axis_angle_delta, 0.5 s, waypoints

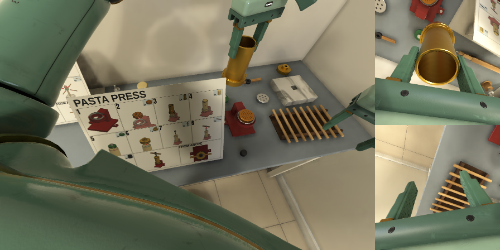R 444 -261 221, 0 0 -100, 37 93 0, 69. L 530 49 315, 0 0 -100, -77 63 0, 58. Base. Camera 131 27 549, 46 21 -86, 42 -91 0

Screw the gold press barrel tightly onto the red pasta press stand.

right position: -0.1 0.0 0.1; rotation: -0.91 0.40 -0.05 0.2
left position: -1.1 -6.3 -7.9; rotation: -0.04 0.00 1.00 6.0; gripper: 4.8
base: 0.0 0.0 0.0
